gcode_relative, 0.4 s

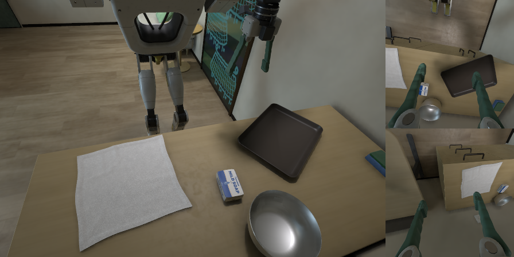R 537 -551 1162, 38 20 -90, -16 98 15, 124. L 545 220 1110, 0 0 -100, 0 100 0, 124. Camera 1045 -147 1429, -64 24 -73, 28 96 7

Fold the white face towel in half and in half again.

T1 G91 G1 X-6.2 Y-0.4 Z-15.9 A2.1 B-5.5 C4.1 S124.0
